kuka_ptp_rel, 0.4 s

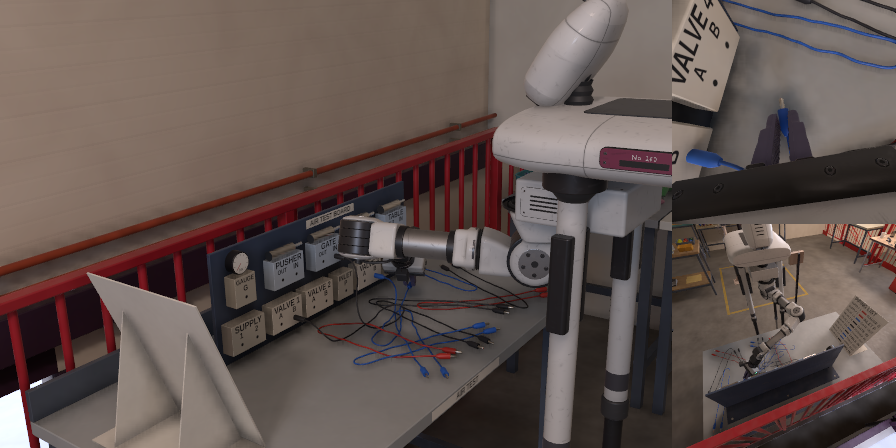R joints -23 93 108 98 96 32 -10, 764 -342 40, 24 -60 -76, -93 -36 0, 11. Torso joints 654. Base. Camera -361 1349 824, 61 -74 -29, -78 -62 -4

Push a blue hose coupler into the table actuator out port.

PTP_REL {A1 1.82, A2 -0.34, A3 -7.97, A4 10.03, A5 25.70, A6 21.45, A7 -45.07}
GRIP(0.0)
SET_torso({t1 1.0})
